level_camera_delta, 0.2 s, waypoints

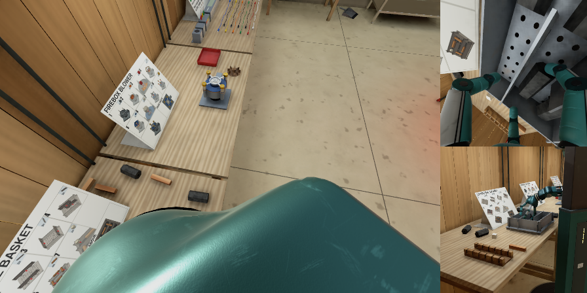R -271 757 -97, -43 87 -26, 88 34 -33, 96, tips 0 -35 152, 60 35 153, -56 32 153. Base. Camera 849, 0 86 52, 100 0 0

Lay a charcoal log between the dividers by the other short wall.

R499496498488500503501i500499500m501500500 B500500500
